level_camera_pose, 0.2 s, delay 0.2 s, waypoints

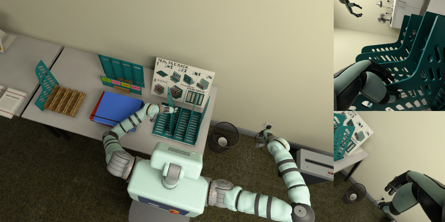R 568 1139 391, 0 100 0, 27 0 96, 27, tips 12 20 105, 18 59 105, 3 59 105. L 106 1354 666, 32 79 53, -95 27 17, 25, tips 13 -19 104, 18 -57 105, 3 -56 105. Base. Camera 1523, 5 90 43, 100 -5 0
R642785348500600500527500596027t500500500i500500500m500500500 L527839417532579553405527517025t500500500i500500500m500500500 B500500500

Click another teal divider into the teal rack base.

Rm500500501 L527839417532579553405527517015t500495500i500504500m500507500
